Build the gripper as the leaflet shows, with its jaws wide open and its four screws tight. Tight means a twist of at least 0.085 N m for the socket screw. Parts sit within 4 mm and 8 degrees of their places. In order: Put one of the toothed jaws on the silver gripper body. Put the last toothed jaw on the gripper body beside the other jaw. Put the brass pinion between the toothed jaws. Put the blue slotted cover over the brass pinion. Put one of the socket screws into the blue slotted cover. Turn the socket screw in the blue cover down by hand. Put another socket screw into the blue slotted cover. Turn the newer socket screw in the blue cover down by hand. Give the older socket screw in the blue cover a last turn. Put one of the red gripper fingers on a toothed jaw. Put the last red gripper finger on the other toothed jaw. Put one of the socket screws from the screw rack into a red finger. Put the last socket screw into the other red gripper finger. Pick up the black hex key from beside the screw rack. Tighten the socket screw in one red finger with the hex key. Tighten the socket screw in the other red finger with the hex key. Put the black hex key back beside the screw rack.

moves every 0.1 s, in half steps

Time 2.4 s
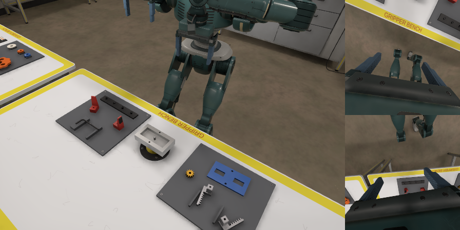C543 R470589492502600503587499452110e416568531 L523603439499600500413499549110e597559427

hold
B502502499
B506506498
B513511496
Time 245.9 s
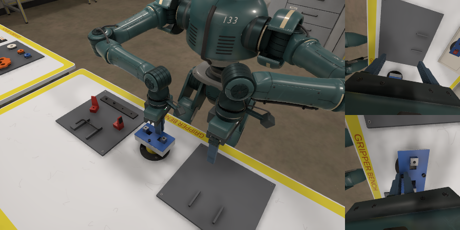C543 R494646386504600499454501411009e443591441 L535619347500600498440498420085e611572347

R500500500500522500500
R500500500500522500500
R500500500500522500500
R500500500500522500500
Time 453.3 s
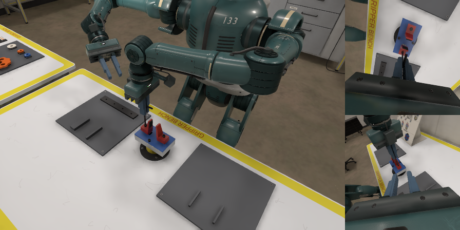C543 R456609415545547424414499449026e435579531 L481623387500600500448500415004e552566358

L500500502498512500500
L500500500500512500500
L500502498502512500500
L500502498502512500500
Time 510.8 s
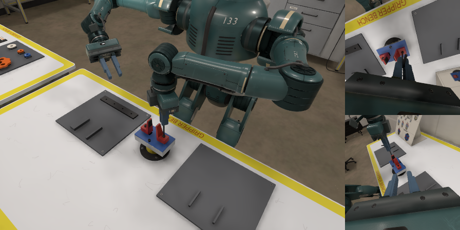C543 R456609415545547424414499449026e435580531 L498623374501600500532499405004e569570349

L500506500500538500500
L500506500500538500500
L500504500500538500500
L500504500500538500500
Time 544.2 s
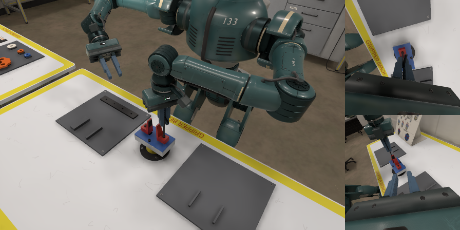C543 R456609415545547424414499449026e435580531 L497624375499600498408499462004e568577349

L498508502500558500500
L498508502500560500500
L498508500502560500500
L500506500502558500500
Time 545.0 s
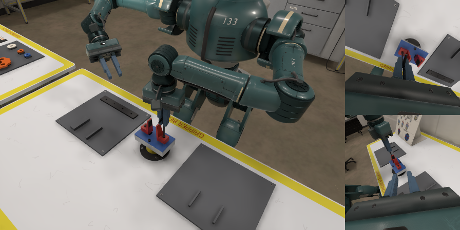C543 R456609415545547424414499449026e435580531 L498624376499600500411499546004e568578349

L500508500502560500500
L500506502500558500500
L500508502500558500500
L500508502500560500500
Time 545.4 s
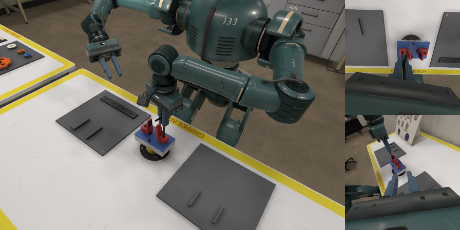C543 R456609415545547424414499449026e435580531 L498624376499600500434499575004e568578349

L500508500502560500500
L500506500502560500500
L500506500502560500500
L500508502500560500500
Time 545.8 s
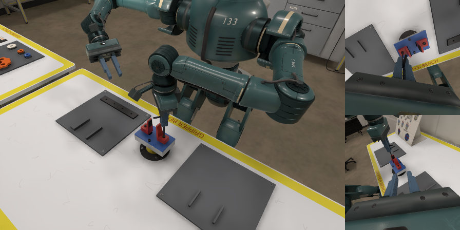C543 R456609415545547424414499449026e435580531 L499624376499600501478499598004e568579349

L500508502500556500500
L500508500502534500500
L500508500502514500500
hold
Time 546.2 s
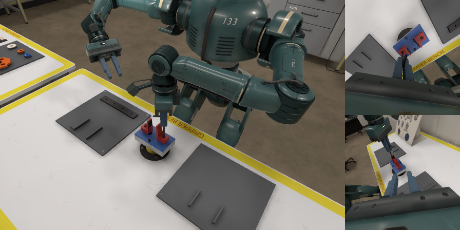C543 R456609415545547424414499449026e435580531 L499624376499600501499499600004e568579349

hold
L500504500
L500500502
L500496500
L500494500500492500500
L500494500500454500500
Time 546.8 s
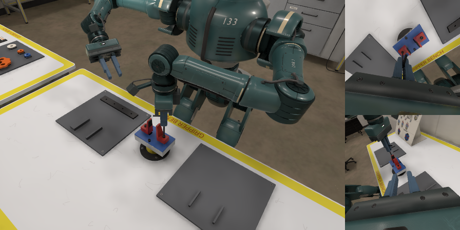C543 R456609415545547424414499449026e435580531 L499624376499600501497499600004e568578349

L500496500500414500500
L500498500500398500500
L500500500500394500500
L500500502500392500500
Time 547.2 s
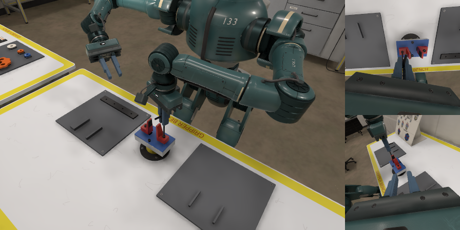C543 R456609415545547424414499449026e435580531 L498623376499600500433499574004e568578349

L500500502500392500500
L500500500500392500500
L500502500500392500500
L500500500500392500500
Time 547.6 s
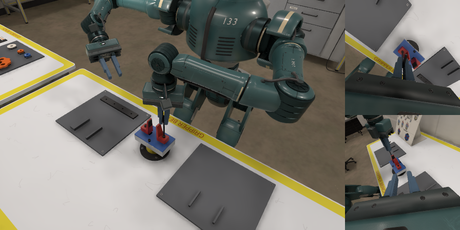C543 R456609415545547424414499449026e435580531 L497623376499600499400499503004e568578349

L500500500500392500500
L498500500500392500500
L498500500500392500500e500492500
L498500500500390500500
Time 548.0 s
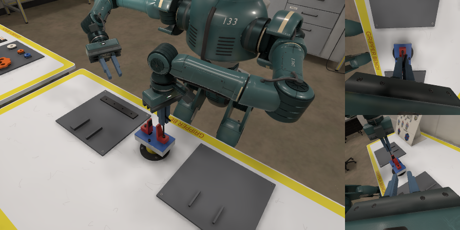C543 R456609415545547424414499449026e435579531 L497623376500600499421499438004e568577349

L500500498500392500500
L500502498500394500500
L500500498500392500500
L500498500500392500500
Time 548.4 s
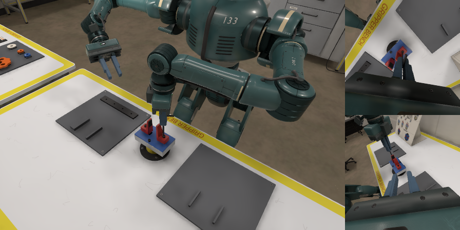C543 R456609415545547424414499449026e435579531 L497623374501600499501499400004e568577349

L500498502498392500500
L500500502498392500500
L500502502500392500500
L500502500500392500500e502492500
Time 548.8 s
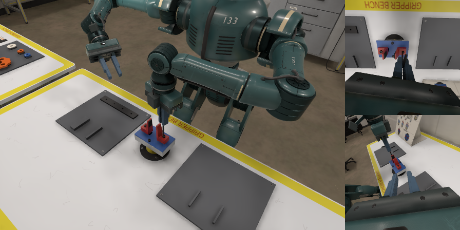C543 R456609415545547424414499449026e435579531 L498623374501600500572499431004e568576349

L502500500500392500500
L502500498500392500500
L500500500500392500500
L500500500500392500500
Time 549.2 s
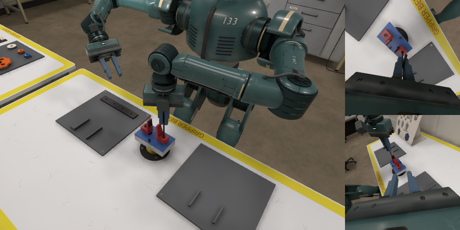C543 R456609415545547424414499449026e435580531 L499623374501600501600499505004e568575349

L500500500500400500500
L500500500500438500500
L500500500500476500500
hold
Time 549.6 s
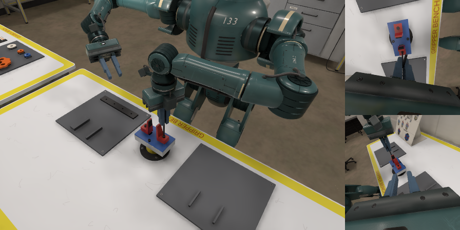C543 R456609415545547424414499449026e435580531 L499623375500600501586499551004e568575349

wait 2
L500502500
L500506500
L500508500
L500510500
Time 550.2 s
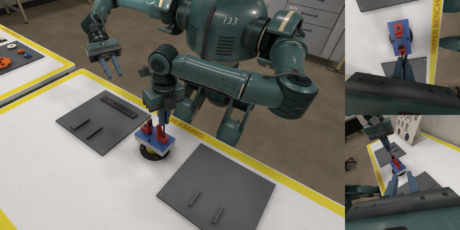C543 R456609415545547424414499449026e435580531 L499624375500600501586499551004e568575349

hold
L500506500502504500500
L500506500502524500500
L500506502500546500500
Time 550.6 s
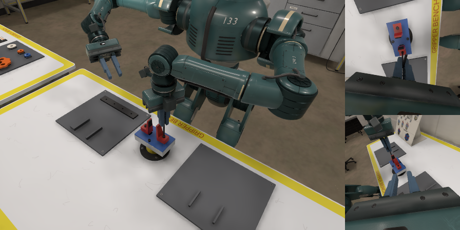C543 R456609415545547424414499449026e435580531 L499624375501600501589499545004e568575349

L500508502500558500500
L500508502500560500500
L500508500502560500500
L500508500502558500500
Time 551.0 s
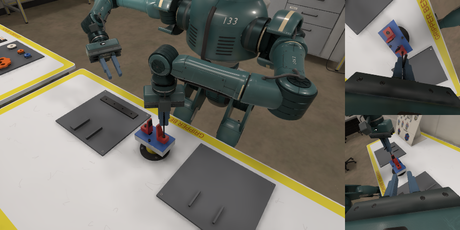C543 R456609415545547424414499449026e435580531 L499624374501600501600499503004e568576349

L500506500502558500500
L500508500500560500500
L500508500500560500500
L500506500500560500500
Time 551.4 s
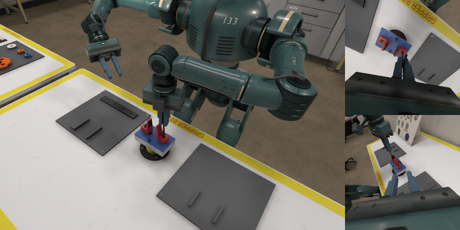C543 R456609415545547424414499449026e435580531 L499624374501600500594499466004e568576349

L500506500500558500500
L500508500500558500500
L500508500500560500500
L500506500500560500500
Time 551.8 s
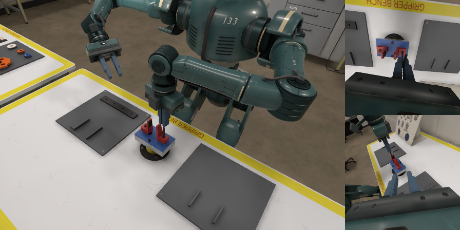C543 R456609415545547424414499449026e435580531 L498624374501600500567499426004e568577349

L498506500502560500500
L498506500502560500500
L498508500500560500500
L498508500500560500500
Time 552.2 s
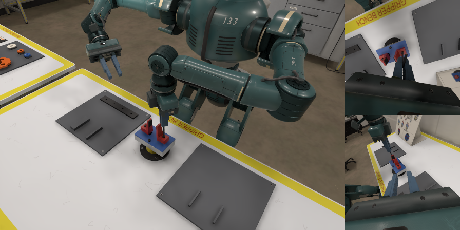C543 R456609415545547424414499449026e435580531 L498624374502600499529499404004e568577349

L498506500500558500500
L500506500500560502500
L500508502500560502500
L498508500502560500500
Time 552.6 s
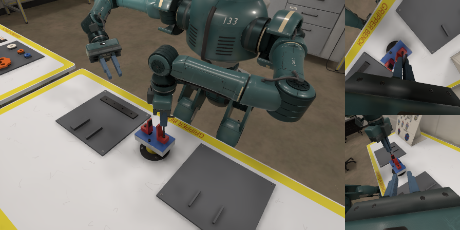C543 R456609415545547424414499449026e435580531 L497624374501600498486498401004e568577349

L498508500502560500500
L498506500502558500500
L500506502500560502500
L500508502500560502500
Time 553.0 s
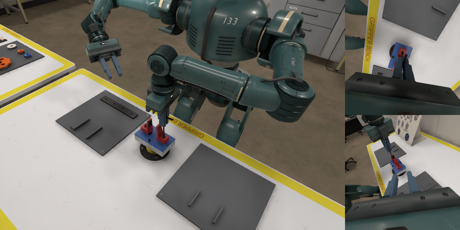C543 R456609415545547424414499449026e435580531 L497624375501600498446499416004e568578349

L498508500502560500500
L498508500502560500500
L498506500502560500500
L500508502500560502500
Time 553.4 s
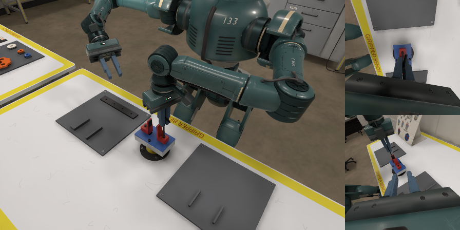C543 R456609415545547424414499449026e435580531 L497624375500600498418499442004e568578349

L500508502500560502500
L498508500502560500500
L498506500502558500500
L498508500502558500500
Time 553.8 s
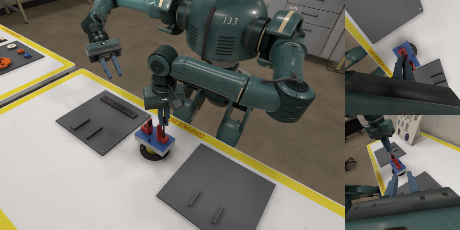C543 R456609415545547424414499449026e435580531 L497624376499600499401499488004e568578349

L498508502500560500500
L498508502500560500500
L498506500502560500500
L500506502502560500500
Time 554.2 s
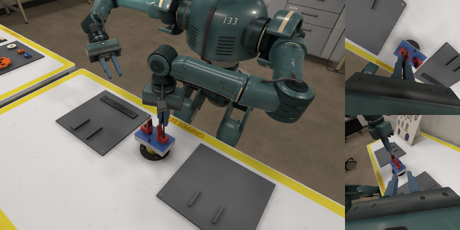C543 R456609415545547424414499449026e435580531 L497624376499600499405500530004e568578349

L500508500502560502500
L500508500502560502500
L500506500502558500500
L500506502500560500500
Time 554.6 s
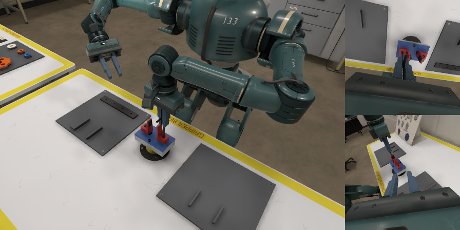C543 R456609415545547424414499449026e435580531 L498624376499600500426499568004e568579349

L500508502500560500500
L500508502500560500500
L500506500502560500500
L500506500502560500500
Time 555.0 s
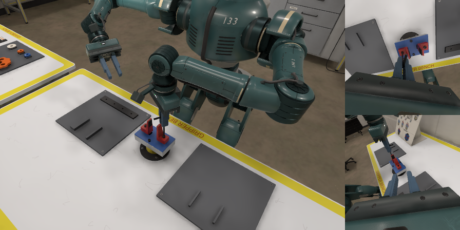C543 R456609415545547424414499449026e435580531 L499624376498600500458499591004e568579349

L500508502500560500500
L500508502500554500500
L498508502500534498500
L498508500502514498500
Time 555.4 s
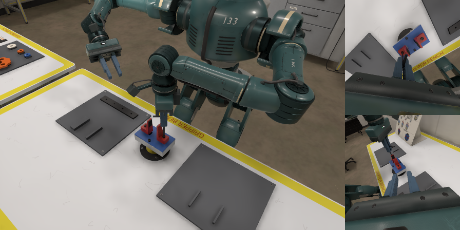C543 R456609415545547424414499449026e435580531 L499624376499600500497500600004e568579349

L500508500502504500500
hold
L500506500
L500504500
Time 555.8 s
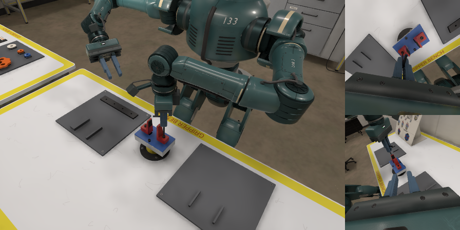C543 R456609415545547424414499449026e435580531 L499624376499600501499499600004e568579349

L500500498
L500496498
L500492500500492500500
L500492502498456500500
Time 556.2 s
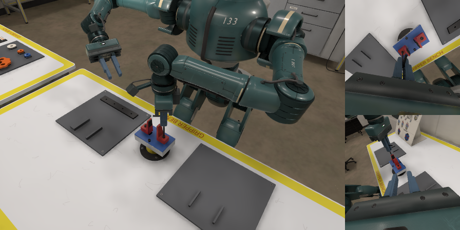C543 R456609415545547424414499449026e435580531 L499624376499600501497499600004e568578349

L500498502498416500500
L500500500500396500500
L500500498502392500500
L498500500500394500500
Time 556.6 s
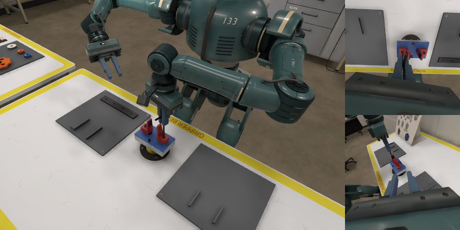C543 R456609415545547424414499449026e435580531 L498623376499600500426499567004e568578349

L500500502500392500500
L500500502500392500500
L500500500500392500500
L500502500500392500500
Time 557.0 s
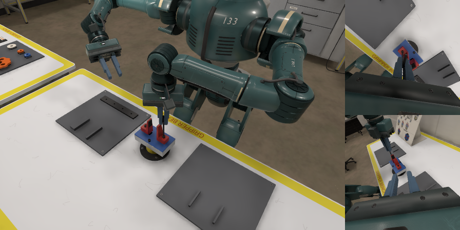C543 R456609415545547424414499449026e435580531 L497623376499600499400499504004e568578349

L502500500500392500500
L502500500500392500500
L500500500500390500500
L498500500500392500500
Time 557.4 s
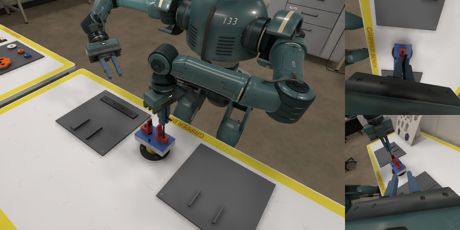C543 R456609415545547424414499449026e435580531 L497623375500600499436499423004e568578349

L500500500500394500500
L500498502498392500500e500490500
L500500502498392500500
L500500500500392500500
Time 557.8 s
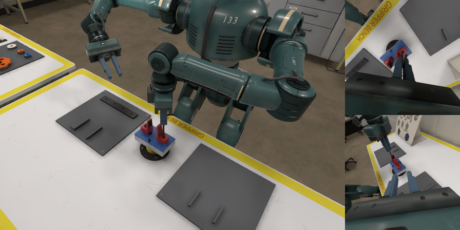C543 R456609415545547424414499449026e435579531 L497623375501600499511499401004e568577349

L500500498502392500500
L500498498500392500500
L500500500500394500500
L500500500500392500500
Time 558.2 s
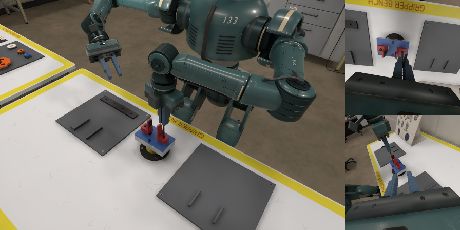C543 R456609415545547424414499449026e435579531 L498623374501600500579499439004e568577349

L498500500500392500500
L500500500500392500500e498490500
Re500506500 L500502500500392500500
L502502500500392500500e500494500
